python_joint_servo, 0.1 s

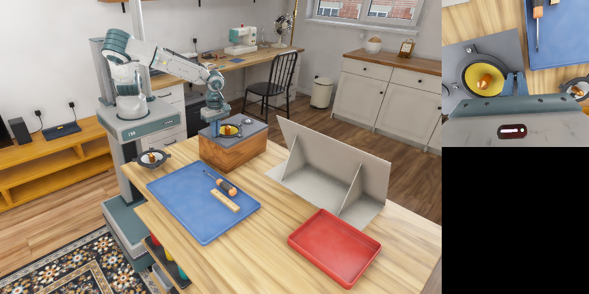R joints 30 52 71 106 -54 64 -115, 527 175 157, 0 0 -100, -6 -100 0, 8. Torso joints 554. Base. Camera 1314 -453 718, -65 54 -53, 64 77 0
arm.servo_j([0.516, 0.905, 1.232, 1.852, -0.951, 1.116, -2.008])
arm.gripper.move(0.008)
torso.move(0.554)
base.move(0.000, 0.000, 0.000)

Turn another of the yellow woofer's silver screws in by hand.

arm.servo_j([0.476, 0.827, 1.139, 1.851, -0.857, 1.048, -1.591])
arm.gripper.move(0.006)
